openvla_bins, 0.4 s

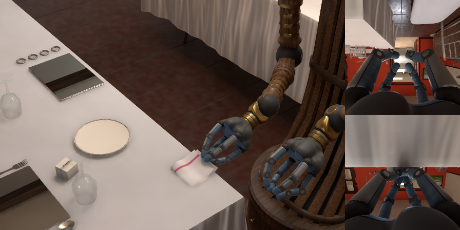R 120 142 1923, -75 62 -24, 23 -9 -97, 3, tips 0 -12 180, 11 -4 179, -1 11 183, -12 3 180. L 298 214 1672, -68 72 -11, 72 69 10, 30, tips 0 25 179, 25 0 178, 0 -25 179, -25 0 178. Camera 2076, -1 -79 -61

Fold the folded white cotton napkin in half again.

138 128 137 128 128 128 0 128 128 128 128 128 128 128 128 128 128 128 128 128 128 128 128 128 128 39 128 128 128 128 128 128 128 128 128 128 128 128
